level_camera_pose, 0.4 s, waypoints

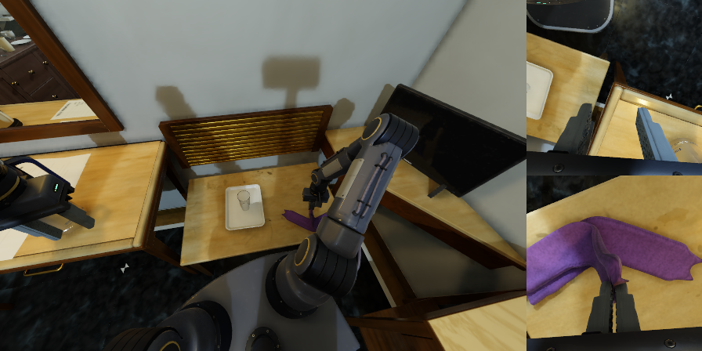R 240 788 413, 0 99 -12, -100 1 9, 3. L -382 339 133, 0 100 0, -91 -1 -42, 46. Base. Head -25 52. Camera 1362, 0 79 61, 100 0 0
R560697353500599488400501509003 L404585283500600500409499458046 B500500500 E500500

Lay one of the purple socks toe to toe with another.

R547708354502600507404500529000
